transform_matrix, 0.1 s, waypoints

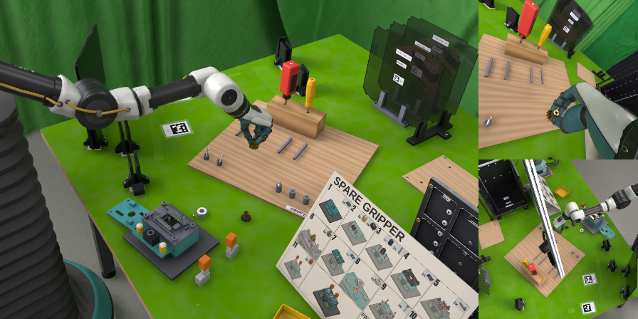R 668 -373 177, 0 0 -100, 97 -23 0, 3, tips 15 37 124, 24 56 125, 6 55 125, -10 43 56, -22 42 51. Base. Camera -92 -1220 1088, 48 58 -66, 78 -62 3
matrix: 0.234 0.972 0.000 0.668 0.972 -0.234 0.000 -0.373 0.000 0.000 -1.000 0.177; gripper: 0.003; thumb: 0.015 0.037 0.124; index: 0.024 0.056 0.125; middle: 0.006 0.055 0.125; ring: -0.010 0.043 0.056; little: -0.022 0.042 0.051
base: 0.000 0.000 0.000

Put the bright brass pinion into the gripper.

matrix: 0.227 0.974 0.003 0.668 0.974 -0.227 -0.002 -0.374 -0.001 0.004 -1.000 0.180; gripper: 0.000; thumb: 0.016 0.052 0.119; index: 0.022 0.047 0.122; middle: 0.006 0.048 0.121; ring: -0.011 0.044 0.055
